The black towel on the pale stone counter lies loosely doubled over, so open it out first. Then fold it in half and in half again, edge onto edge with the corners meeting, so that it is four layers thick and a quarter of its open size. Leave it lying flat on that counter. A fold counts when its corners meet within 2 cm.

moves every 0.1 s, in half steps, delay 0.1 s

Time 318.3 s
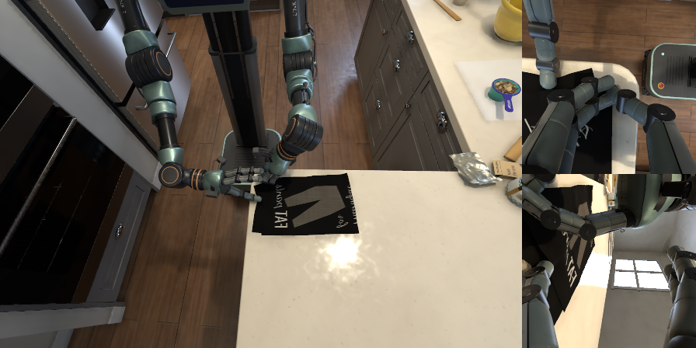C562 R485647317598510485511401503126t500425645i512574647m488574647e412605395 L488663334453588499505503600000t500506645i512498646m488499646e520626413

hold
hold
hold
hold
hold
Rt500498500
Rt500499500
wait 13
Rt500499500
hold
hold
Rt500499499
hold
hold
Rt500498499
hold
hold
Rt500499500
hold
hold
hold
hold
hold
hold
hold
Rt500499499
hold
hold
hold
hold
Rt500499500
hold
Rt500500501
hold
hold
Rt500500499
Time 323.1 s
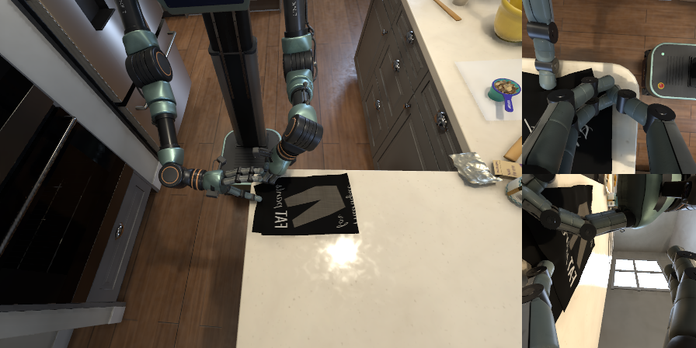C562 R485647317598510485511401503126t500426646i512574647m488574647e412605395 L488663334453588499505503600000t500506645i512498646m488499646e520626413

hold
Rt500499499
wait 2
Rt500499500
hold
Rt500498500
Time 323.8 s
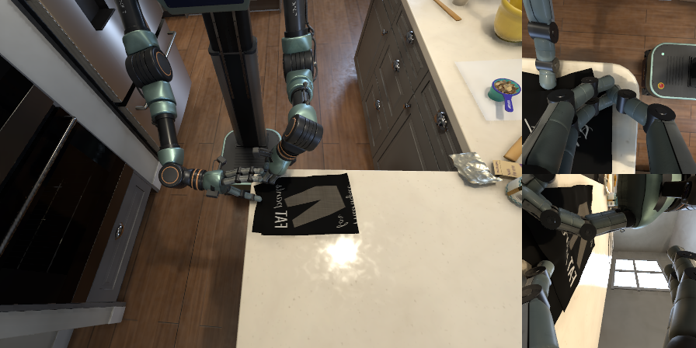C562 R485647317598510485511401503126t500426646i512574647m488574647e412605395 L488663334453588499505503600000t500506645i512498646m488499646e520626413

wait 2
Rt500498499
hold
Rt500498498
hold
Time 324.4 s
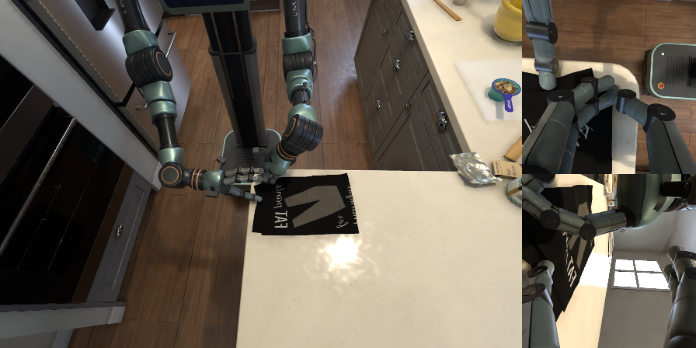C562 R485647317598510485510401503126t500425646i512574647m488574647e412605395 L488663334453588499505503600000t500506645i512498646m488499646e520626413

hold
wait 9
Rt500498500
hold
hold
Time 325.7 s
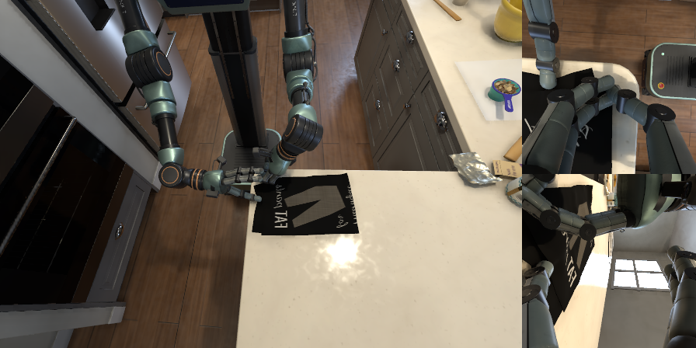C562 R485647317598510485510401503126t500425645i512574647m488574647e412605395 L488663334453588499505503600000t500506645i512498646m488499646e520626413

hold
hold
hold
hold
hold
hold
Rt500497498
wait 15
Rt500497500
hold
hold
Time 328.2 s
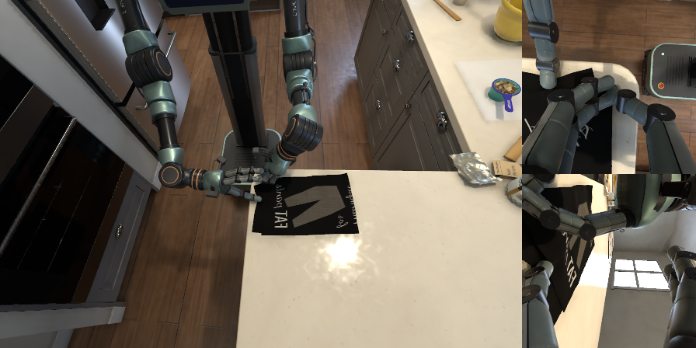C562 R485647317598510485510401503126t500425645i512574647m488574647e412605395 L488663334453588499505503600000t500506645i512498646m488499646e520626413

hold
Rt500497498
hold
Rt500497497
hold
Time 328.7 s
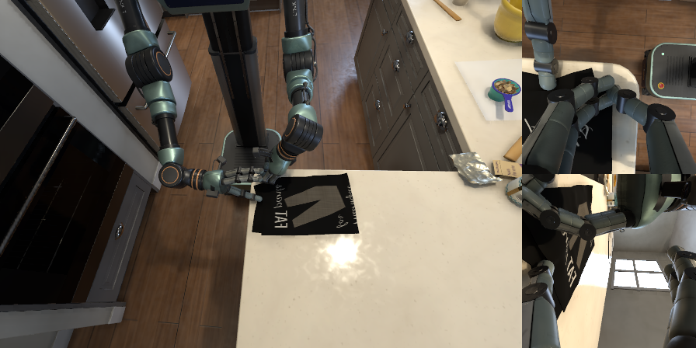C562 R485647317598510485510401503126t500425646i512574647m488574647e412605395 L488663334453588499505503600000t500506645i512498646m488499646e520626413

hold
Rt500497498
hold
hold
Rt500497499
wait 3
Rt500498500
hold
hold
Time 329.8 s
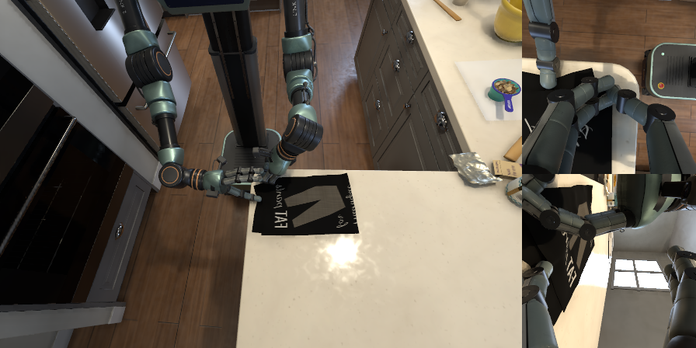C562 R485647317598510485510401503126t500425645i512574647m488574647e412605395 L488663334453588499505503600000t500506645i512498646m488499646e520626413

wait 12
Rt500497498
hold
hold
hold
Rt500497499
hold
Rt500498500
hold
Rt500499500
hold
hold
Rt500498499
hold
hold
hold
hold
hold
hold
hold
Rt500497498
hold
hold
hold
hold
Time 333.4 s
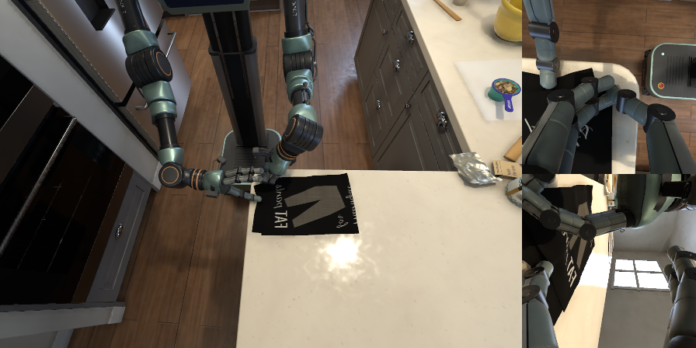C562 R485647317598510485511401503126t500425645i512574647m488574647e412605395 L488663334453588499505503600000t500506645i512498646m488499646e520626413

hold
Rt500499500
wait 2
Rt500499500
Rt500499500
Rt500499500
Rt500499500
Rt500500499
hold
Rt500499499
hold
Rt500499500
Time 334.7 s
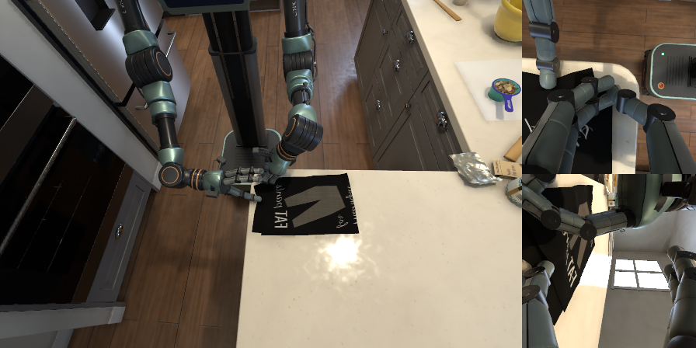C562 R485647317598510485511401503126t500426645i512574647m488574647e412605395 L488663334453588499505503600000t500506645i512498646m488499646e520626413

hold
Rt500500501
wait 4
Rt500500499
Rt500499499
hold
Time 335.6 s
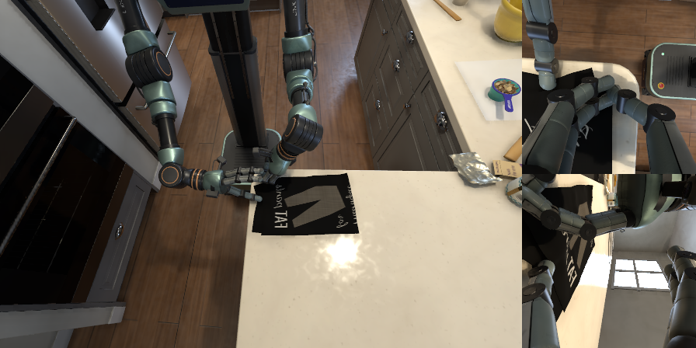C562 R485647317598510485511401503126t500426647i512574647m488574647e412605395 L488663334453588499505503600000t500506645i512498646m488499646e520626413

hold
hold
hold
Rt500498499
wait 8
Rt500498500
hold
Rt500498499
hold
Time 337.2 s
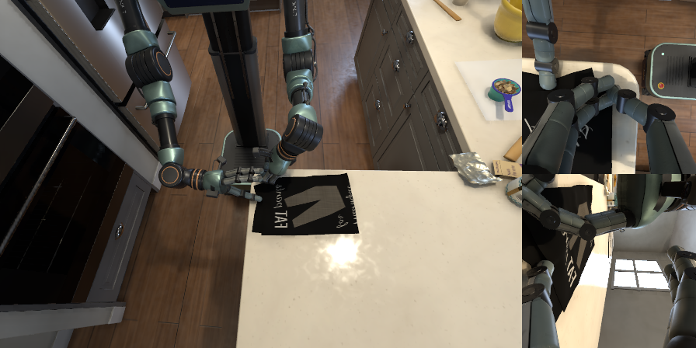C562 R485647317598510485510401503126t500425646i512574647m488574647e412605395 L488663334453588499505503600000t500506645i512498646m488499646e520626413

hold
hold
hold
hold
hold
Rt500497499
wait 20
Ri500502499m500502499
Ri500499500m500499500
Ri500494502m500494502
hold
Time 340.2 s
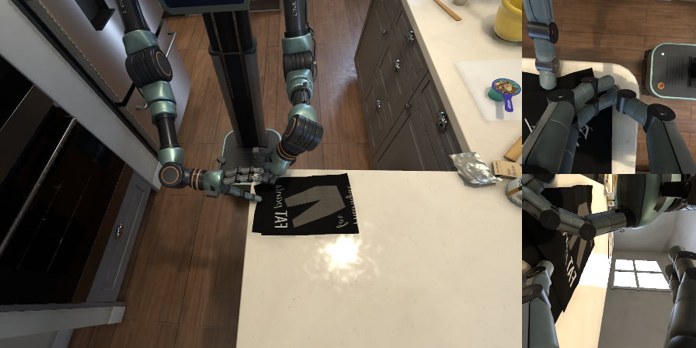C562 R485647317598510485510401503126t500425646i512574646m488574646e412605395 L488663334453588499505503600000t500506645i512498646m488499646e520626413

Ri500493502m500493502
Ri500493502m500493502
Ri500493502m500493502
Ri500493502m500493502
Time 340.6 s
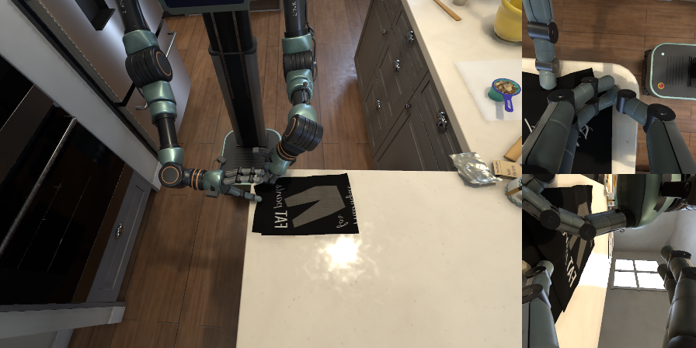C562 R485647317598510485510401503123t500425646i512565649m488565649e412605395 L488663334453588499505503600000t500506645i512498646m488499646e520626413

Ri500493501m500493501
Rt500497498i500493501m500493501
Ri500493501m500493501
Ri500493501m500493501
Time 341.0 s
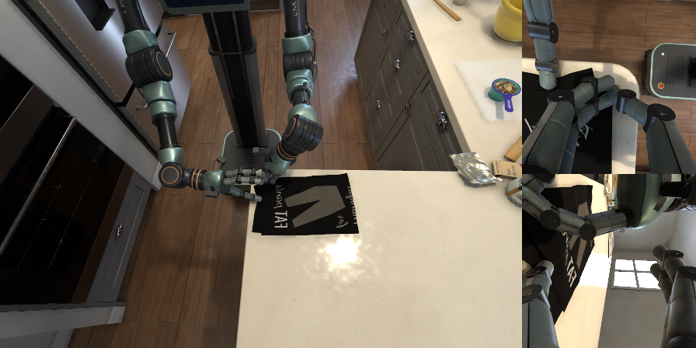C562 R485647317598510485510401503115t500425645i512557651m488557651e412605395 L488663334453588499505503600000t500506645i512498646m488499646e520626413

Ri500493501m500493501
Ri500493501m500493501
Ri500493501m500493501
Ri500493501m500493501 L499500503
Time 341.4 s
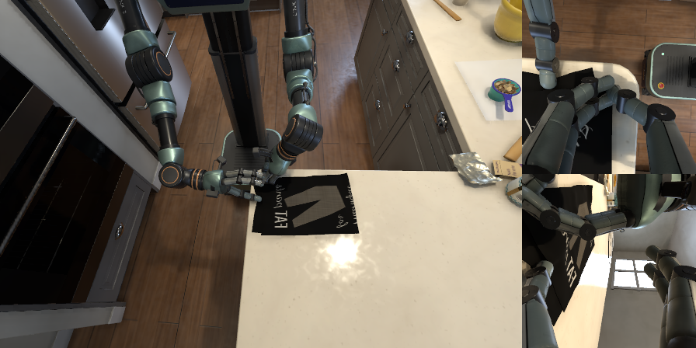C562 R485647317598510485510401503108t500425645i512550652m488550652e412605395 L488663334453588499505503600000t500506645i512498646m488499646e520626413

R498496504i500493500m500493500 L499492503
R498492504500498500500i500493500m500493500 L498478501
R498488504501496502500i500493500m500493500 L499474498497504499500
R495484503501496502500i500493500m500493500 L500480500496508500500
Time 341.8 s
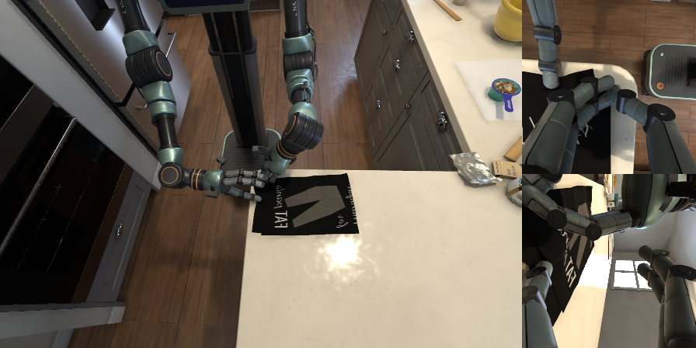C562 R485646317599510486511401503101t500424644i512542652m488542652e412605395 L488660334453588499506504600000t500506645i512498646m488499646e520625412

R495482503501496502500i500493500m500493500 L498488501493514500500
R497482502501496502500i500493500m500493500 L496494500490518499500t500495498i500504498m500503498
R497482499501494502500i500493499m500493499 L492496498489520501500
R497484499499494503500i500493499m500493499 L491496496489520501500
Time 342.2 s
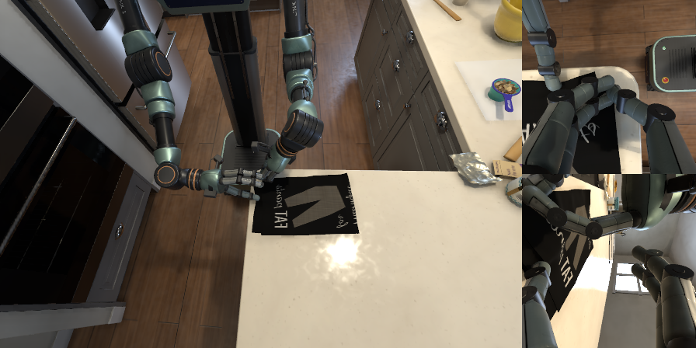C562 R484643316599512490512401502095t500422644i512534652m488534652e412604394 L488659333453588500517509598000t500506645i512498646m488499646e520625411

R496490498i500493499m500493499 L490498494488520500500
R497494499i500493499m500493499 L488498495488520500500
R496496498500502500500i500494499m500494499 L488498495490520499500
R497498495500506500500i500494499m500494499 L486498492490520499500
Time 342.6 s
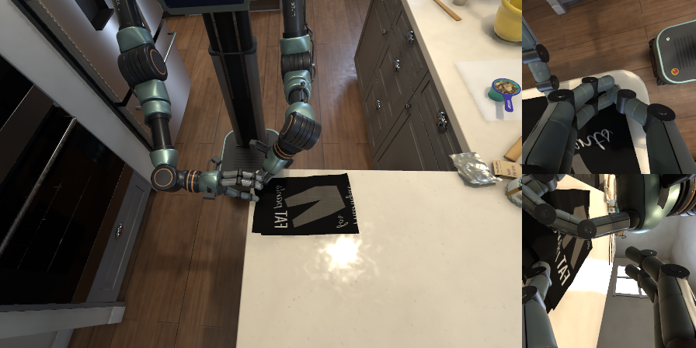C562 R484642315599513492513401503087t500422644i512526651m488526651e411600390 L486658332453588500532517593000t500506645i512498646m488498646e518625410

R496496493498506501500i500494499m500494499 L485498490490520499500
R497496495498506501500i500494498m500494498 L487498489490518499500
R497496495i500494498m500494498 L488502491493512500500
R499498498500504500500i500494498m500494498 L490508490496506500500
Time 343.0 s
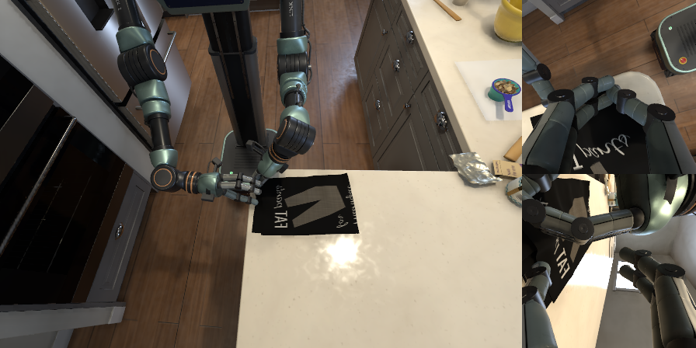C562 R484642312598513487514401503080t500422644i512519649m488519649e411599390 L483659329453588500545523586000t500506645i512498646m488498646e515623408

R497496499i500494498m500494498 L493508492
Ri500494498m500494498 L496504498
Ri500494498m500494498
Ri500494498m500494498
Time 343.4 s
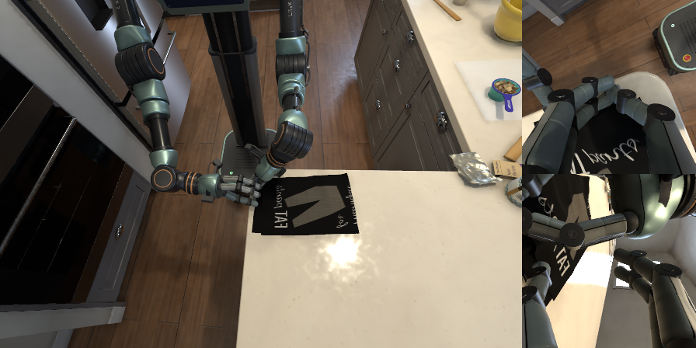C562 R484642311598513486514401503073t500422644i512512647m488512647e411598389 L482660327453588500546524585000t500506645i512498646m488498646e514623406

Ri500494498m500494498
Ri500494498m500494498
Ri500494497m500494497
R499500505500502500500i500494497m500494497
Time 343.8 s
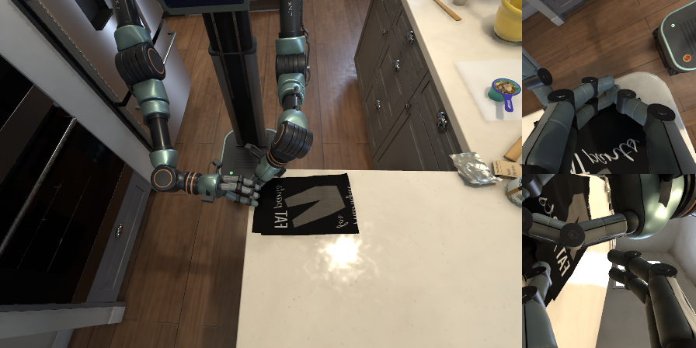C562 R484642311598513486514401503067t500422644i512506645m488506645e411598389 L482660327453588500546525585000t500506645i512498646m488498646e514623406

R497502506499504498500i500494497m500494497
R498504508498504497500i500494497m500494497
R499504505499504498500i500494497m500494497
R499502505499504498500i500495497m500495497
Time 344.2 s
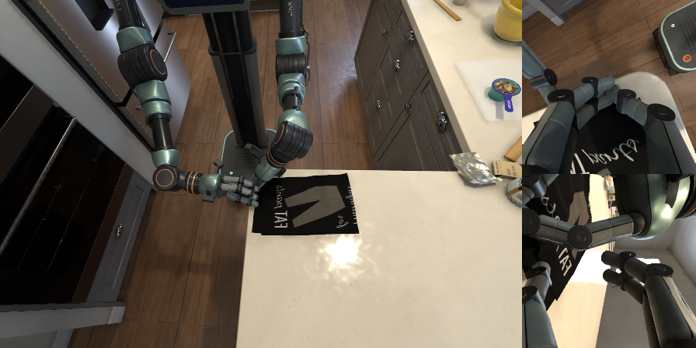C562 R484644311598512483513401503060t500422644i512499641m488499641e411600390 L482660327453588500546525585000t500506645i512498646m488498646e514623406

R499504505501504497500i500495497m500495497
R499504505501506497500i500495497m500495497
R498502504499506498500i500495497m500495497
R498504508498504497500i500495496m500495496
